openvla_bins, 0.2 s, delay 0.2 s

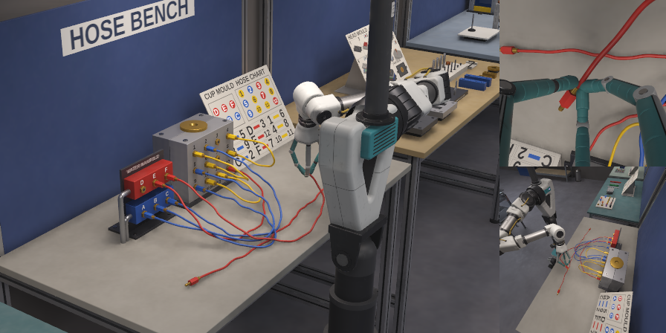R 178 21 2545, 2 75 66, -86 35 -37, 0, tips 0 -12 198, 1 2 199, -5 3 197. Base. Camera 1159, 0 -92 -40

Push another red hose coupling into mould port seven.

99 125 131 132 103 117 71 128 128 128 128 128 128 128 128 128 128 128 128
